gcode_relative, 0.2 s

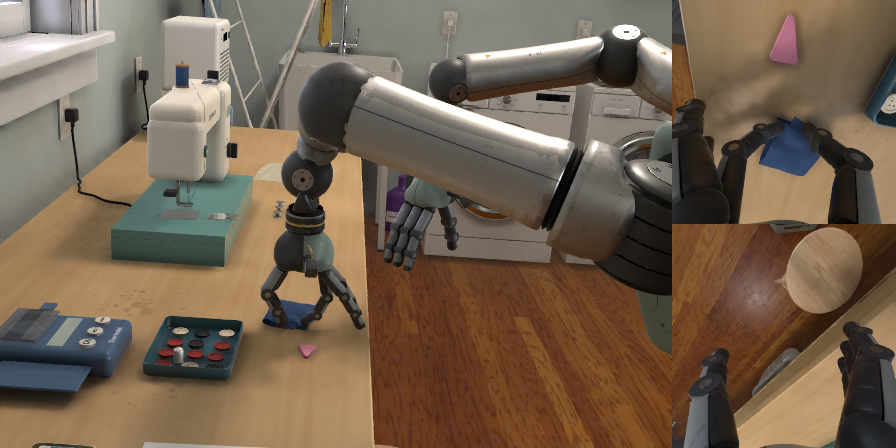R 613 -97 75, 0 0 -100, 0 100 0, 126, tips 0 -75 145, 23 74 147, 0 74 147, -23 74 147. L 617 195 19, 0 -2 -100, 63 78 -2, 19, tips 0 29 144, 23 -90 139, 0 -7 145, -23 -90 139. Camera -251 1005 556, 67 -68 -30, -69 -72 7

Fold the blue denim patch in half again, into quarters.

T2 G91 G1 X0.0 Y0.0 Z0.0 A0.0 B0.0 C0.0 S11.8
T2 M100 (thumb) 0.0 -5.1 1.4
